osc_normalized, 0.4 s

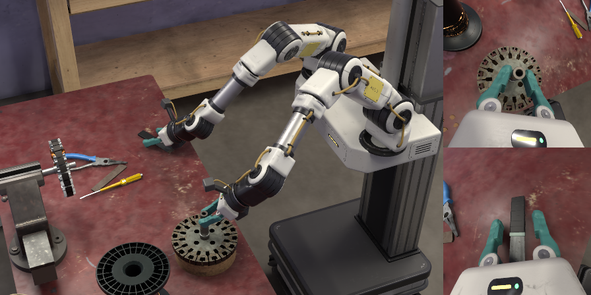R 606 -171 15, 50 -66 -56, -80 -60 0, 49. L 615 303 128, 61 -36 -70, -50 -87 1, 18. Camera 1015 1470 1347, -27 -72 -63, -93 36 -1

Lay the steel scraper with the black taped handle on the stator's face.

[0.003, 0.002, -0.004, -0.010, -0.003, -0.001, -0.09, 0.000, 0.000, 0.000, 0.000, 0.000, 0.000, 1.00]
